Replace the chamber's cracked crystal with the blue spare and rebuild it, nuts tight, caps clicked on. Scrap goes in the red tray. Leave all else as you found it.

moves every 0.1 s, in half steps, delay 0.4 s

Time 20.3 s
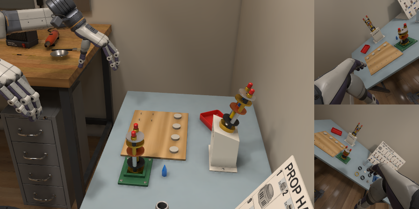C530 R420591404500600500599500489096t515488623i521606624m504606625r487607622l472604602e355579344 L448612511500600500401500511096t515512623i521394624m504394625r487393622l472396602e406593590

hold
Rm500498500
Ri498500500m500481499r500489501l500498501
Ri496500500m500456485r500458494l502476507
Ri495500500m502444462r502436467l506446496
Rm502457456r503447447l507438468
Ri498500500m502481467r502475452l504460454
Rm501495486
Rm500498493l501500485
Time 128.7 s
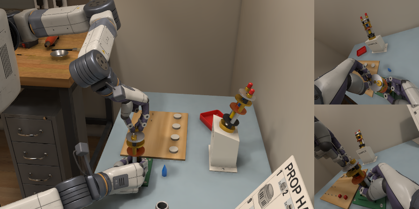C530 R483653437515536592599488488007t522530624i517563625m506543572r490540564l479539558e380640356 L483628443502600501419503442005t515464624i524444625m506444626r490457556l478459551e456571510

hold
L504502500
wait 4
L504500498501502502500t501494498i499503499m500503499
L504498498501506502500t499500500i500501500m500501500
L504500498498520501500t500502500i500498500m500498500
L504504498498538501500t500504500i500496500m500496500
L504504498500560500500i500496500
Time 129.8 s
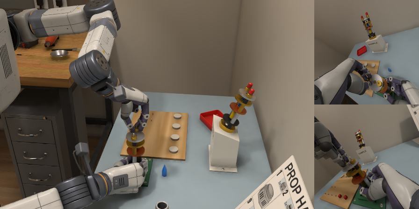C530 R483653437515536592599488488007t522530624i517563625m506543572r490540564l479539558e380640356 L483628443502600501418503442005t515465624i524444625m506444625r490457556l478459551e456572510

L504502500501578502500i500497500m500497500e510488573
L505502502501596502500t501500500
L504502503500606500500t500499500i500499500m500497500r500501501l500500501
L503502501500612500500t500499500i500499500r500502504l500500503e504512606
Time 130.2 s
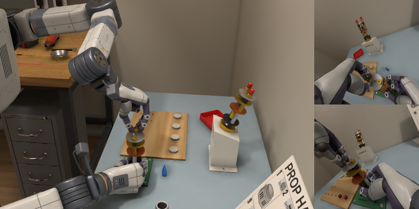C530 R483653437515536592599488488007t522531624i517563625m506543572r490540564l479539558e380640356 L483628443502600501407502463012t515468624i524440625m506441626r490457556l478459551e457571516

L504502500498610501500t499500500m500499499l500501503
L505504502498604501500i499499500r500501507l501502505e497520578
L505504502499600503500r500501505l500501503e495514561
L507502501498592501500r500501504l500500503
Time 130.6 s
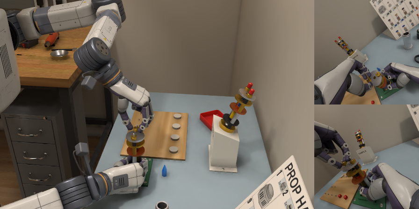C530 R483653437515536592599488488007t522531624i517563625m506543572r490540564l479539558e380640356 L483627443502600500405502532015t515468624i524439625m506438626r490458557l478459552e459571534

L508502498498588501500r500500502l500500502
L508504498498588501500r500500502
L506504499501588502500r500500502e507546483
L505504497501590502500l501500501
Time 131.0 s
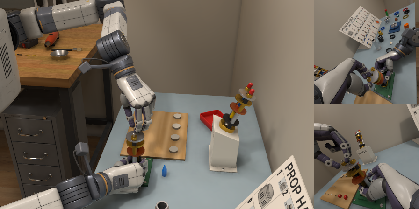C530 R483653437515536592599488488007t522531624i517563625m506543572r490540564l479539558e380640356 L483627444502600499441501581015t515468624i524438625m506438625r490460563l478460556e458573545

L505502497500594500500
L505504497500604500500e507536418
L505504497500604500500l500501501
L505506497500600500500
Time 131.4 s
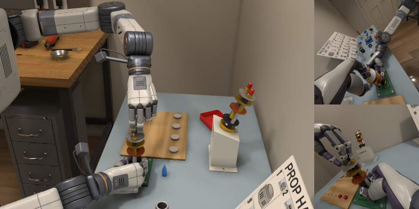C530 R483653437515536592599488488007t522530624i517563625m506543572r490540564l479539558e380639356 L483627444500600499497501600015t515468624i523438625m506438625r490460566l478460558e459582546

L505506497500584500500t500496500i500505500m500504500e492490401
L504508498500566500500
L506504499502542499500t500496500i500505500m500504500
L504506500502520499500i500506500m500504500
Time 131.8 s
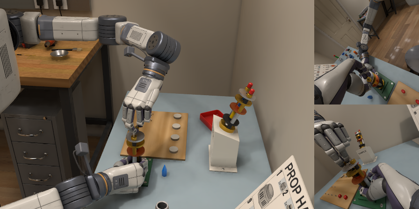C530 R483653437515536592599488488007t522530624i517563625m506543572r490540564l479539558e380640356 L484627443499600498567502574015t515468624i523438625m506438625r490460566l478461559e460589526

L506504499502498499500t500501500i500501500m500504500
L504504500500480500500t500499500i500502499m501500500e506498530
L505504502500460500500t501494498i499503498m500501499r500500499
L505504502500444500500t501488497i499506498m500503498r500500497l501499498
